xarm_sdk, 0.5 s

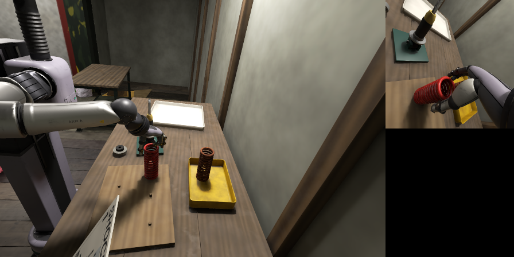R 498 -238 141, 0 0 -100, 72 69 0, 72, tips 13 -3 105, 20 81 106, 5 81 106, -9 34 55. Base. Camera 572 -757 539, 10 86 -50, 99 -5 12
arm.set_servo_cartesian([497.9, -238.4, 141.3, 179.9, 0.0, 133.8])
arm.set_gripper_position(755)
arm.move_thumb(12.7, -2.7, 104.6)
arm.move_index(19.7, 81.5, 105.5)
arm.move_middle(4.8, 81.4, 105.8)
arm.move_ring(-8.7, 33.9, 55.3)
base.move(0.0, 0.0, 0.0)

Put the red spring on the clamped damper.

arm.set_servo_cartesian([497.9, -238.5, 137.2, 179.8, 0.1, 133.8])
arm.set_gripper_position(656)
arm.move_thumb(12.6, 4.8, 104.6)
arm.move_index(19.8, 74.5, 105.5)
arm.move_middle(5.8, 74.4, 105.8)
arm.move_ring(-8.7, 33.9, 55.4)
base.move(0.0, 0.1, 0.0)
